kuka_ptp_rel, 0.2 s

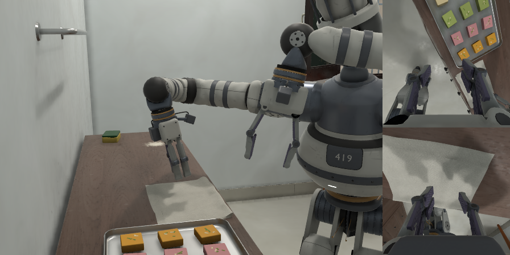R joints 129 86 74 108 -73 -101 59, 292 -394 875, -15 18 -97, -58 -81 -6, 54. L joints 131 4 91 77 -73 -86 -86, 421 -73 1001, 18 -16 -97, 31 -93 21, 66. Torso joints 415. Camera 1150 228 1238, -81 -54 -23, -55 83 -1

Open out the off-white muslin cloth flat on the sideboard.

R: PTP_REL {A1 0.36, A2 1.62, A3 -0.41, A4 -8.46, A5 1.82, A6 -5.61, A7 -12.00}
L: PTP_REL {A1 -1.14, A2 0.81, A3 -0.33, A4 3.53, A5 -2.84, A6 4.32, A7 -4.80}
L: GRIP(61.6)
